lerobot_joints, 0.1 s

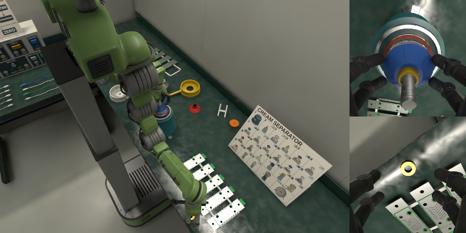R joints 89 -8 17 94 134 128 -11, 84 -540 866, 0 0 -100, 57 83 0, 74, tips 19 -45 146, 18 45 146, -18 45 146, -18 -45 147. L joints -48 -49 67 92 124 143 3, 253 4 978, 0 0 -100, 98 19 0, 63, tips 19 39 141, 18 -40 141, -18 -39 141, -18 39 141. Torso joints 829. Base. Camera -136 -773 1919, 34 54 -77, 83 -55 -2
{"right_j1.pos": 89.5, "right_j2.pos": -8.5, "right_j3.pos": 17.0, "right_j4.pos": 93.7, "right_j5.pos": 134.3, "right_j6.pos": 128.3, "right_j7.pos": -11.0, "right_grip.pos": 59, "right_thumb_x.pos": 18.8, "right_thumb_y.pos": -45.2, "right_thumb_z.pos": 146.5, "right_index_x.pos": 18.4, "right_index_y.pos": 44.8, "right_index_z.pos": 146.4, "right_middle_x.pos": -18.4, "right_middle_y.pos": 44.8, "right_middle_z.pos": 146.3, "right_ring_x.pos": -18.4, "right_ring_y.pos": -44.9, "right_ring_z.pos": 146.6, "left_j1.pos": -48.3, "left_j2.pos": -49.2, "left_j3.pos": 67.4, "left_j4.pos": 92.1, "left_j5.pos": 123.8, "left_j6.pos": 142.8, "left_j7.pos": 3.1, "left_grip.pos": 50, "left_thumb_x.pos": 19.0, "left_thumb_y.pos": 39.3, "left_thumb_z.pos": 141.1, "left_index_x.pos": 18.4, "left_index_y.pos": -39.5, "left_index_z.pos": 140.8, "left_middle_x.pos": -18.4, "left_middle_y.pos": -38.6, "left_middle_z.pos": 140.7, "left_ring_x.pos": -18.4, "left_ring_y.pos": 39.2, "left_ring_z.pos": 140.9, "t1.pos": 829.1, "forward.pos": 0.0, "left.pos": 0.0, "turn_left.pos": 0.0}

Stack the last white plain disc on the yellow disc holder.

{"right_j1.pos": 89.5, "right_j2.pos": -8.5, "right_j3.pos": 17.0, "right_j4.pos": 93.7, "right_j5.pos": 134.3, "right_j6.pos": 128.2, "right_j7.pos": -10.9, "right_grip.pos": 59, "right_thumb_x.pos": 18.8, "right_thumb_y.pos": -45.3, "right_thumb_z.pos": 146.5, "right_index_x.pos": 18.4, "right_index_y.pos": 45.8, "right_index_z.pos": 146.3, "right_middle_x.pos": -18.4, "right_middle_y.pos": 45.9, "right_middle_z.pos": 146.3, "right_ring_x.pos": -18.4, "right_ring_y.pos": -45.4, "right_ring_z.pos": 146.6, "left_j1.pos": -48.4, "left_j2.pos": -50.0, "left_j3.pos": 69.6, "left_j4.pos": 91.6, "left_j5.pos": 122.3, "left_j6.pos": 144.7, "left_j7.pos": 1.8, "left_grip.pos": 50, "left_thumb_x.pos": 19.0, "left_thumb_y.pos": 39.7, "left_thumb_z.pos": 141.0, "left_index_x.pos": 18.4, "left_index_y.pos": -39.4, "left_index_z.pos": 140.9, "left_middle_x.pos": -18.4, "left_middle_y.pos": -39.7, "left_middle_z.pos": 140.7, "left_ring_x.pos": -18.4, "left_ring_y.pos": 39.7, "left_ring_z.pos": 141.3, "t1.pos": 829.1, "forward.pos": -0.1, "left.pos": 0.2, "turn_left.pos": 0.0}
